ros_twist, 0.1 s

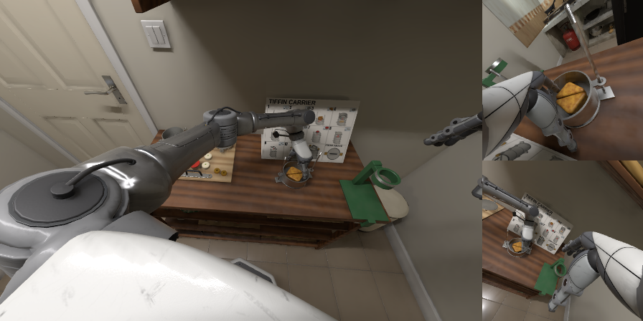R 463 -252 422, 0 0 -100, 97 25 0, 104, tips 9 -10 133, 25 112 135, 7 113 135, -11 113 131. L 647 -10 38, -3 -3 -100, 58 81 -4, 74, tips 9 10 133, 16 -113 134, 7 -47 80, -11 -44 71. Base. Head 25 51. Camera 125 30 661, 57 27 -78, 43 -90 0

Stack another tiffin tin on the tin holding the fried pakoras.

right_twist: {linear: {x: 0.000, y: 0.000, z: 0.000}, angular: {x: 0.00, y: 0.00, z: 0.00}}
right_gripper: {position: 0.104}
right_thumb: {thumb_x: 0.000, thumb_y: 0.000, thumb_z: 0.000}
right_index: {index_x: 0.000, index_y: 0.000, index_z: 0.000}
right_middle: {middle_x: 0.000, middle_y: 0.000, middle_z: 0.000}
right_ring: {ring_x: 0.000, ring_y: 0.000, ring_z: 0.000}
left_twist: {linear: {x: 0.000, y: -0.003, z: 0.039}, angular: {x: 0.00, y: 0.00, z: 0.00}}
left_gripper: {position: 0.074}
left_thumb: {thumb_x: 0.000, thumb_y: 0.000, thumb_z: 0.000}
left_index: {index_x: 0.000, index_y: 0.000, index_z: 0.000}
left_middle: {middle_x: 0.000, middle_y: 0.000, middle_z: 0.000}
left_ring: {ring_x: 0.000, ring_y: 0.000, ring_z: 0.000}
cmd_vel: {linear: {x: 0.000, y: 0.000}, angular: {z: 0.00}}
head: {pan: 0.00, tilt: 0.00}
